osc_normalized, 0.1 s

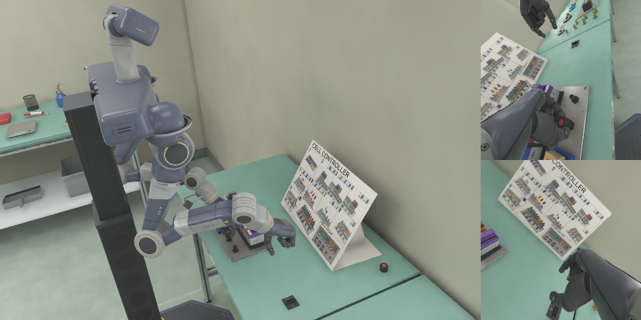R 329 -319 143, 0 0 -100, 100 9 0, 26, tips 15 19 124, 15 75 126, 6 43 74, -10 40 66, -21 39 60. L 245 -56 45, 2 1 -100, -65 76 -1, 10, tips 14 -28 125, 17 -62 125, 7 -44 70, -10 -42 62, -21 -40 57. Base. Camera -68 -1171 986, 29 82 -49, 92 -38 -9

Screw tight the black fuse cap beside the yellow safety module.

[0.000, 0.000, 0.000, 0.000, 0.000, 0.000, 0.47, 0.000, 0.000, 0.000, 0.000, 0.000, 0.000, 0.000, 0.000, 0.000, 0.000, 0.000, 0.000, 0.000, 0.000, 0.000, 0.000, 0.000, 0.000, 0.000, 0.000, 0.000, 1.00, -0.006, -0.006, 0.000, 0.000, 0.000, 0.000, 0.000, 0.000, 0.000, 0.000, 0.000, 0.000, 0.000, 0.000, 0.000, 0.000, 0.000, 0.000]
